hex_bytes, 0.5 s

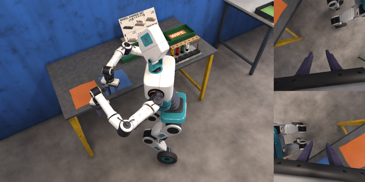R -290 1278 1082, 0 100 0, -96 0 28, 50. L -347 1276 886, 0 100 0, 96 0 -27, 51. Base. Camera 2264, -6 76 65, 100 8 0

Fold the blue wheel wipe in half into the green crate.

8008008008008008009B98008008008008008009AF8FF7D93F7
